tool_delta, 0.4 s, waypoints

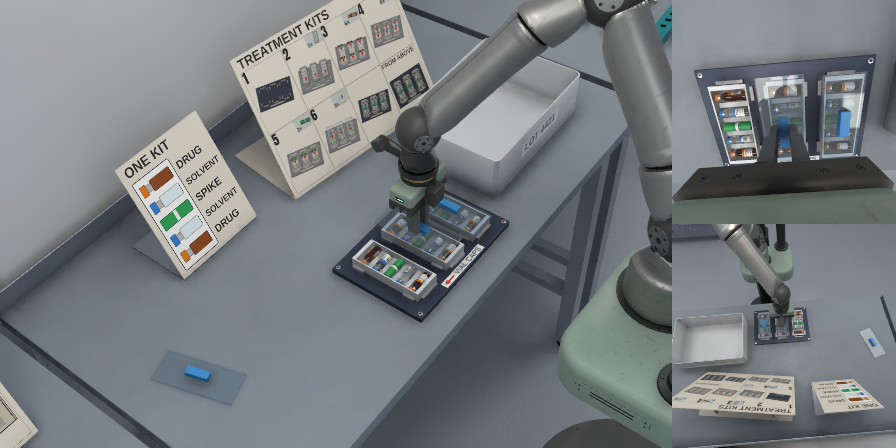R 76 1241 1183, 0 100 0, 62 0 79, 15. Camera 1312, -4 72 69, 100 6 0

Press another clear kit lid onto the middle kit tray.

R496507507500500500485
